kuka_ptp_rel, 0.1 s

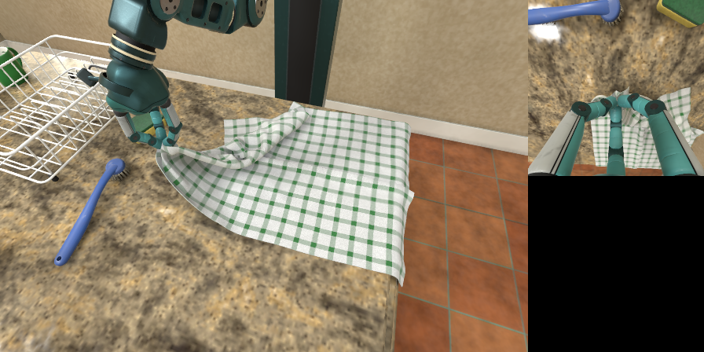R joints 5 62 57 -13 -81 -162, 707 -77 134, 0 0 -100, -91 42 0, 2, tips 0 -7 152, 10 6 151, -8 5 152. Torso joints 675. Camera 988 247 498, -57 -24 -79, -34 94 -4

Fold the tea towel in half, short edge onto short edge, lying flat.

PTP_REL {A1 -1.47, A2 0.59, A3 0.82, A4 0.09, A5 -1.32, A6 0.33}
GRIP(35.8)
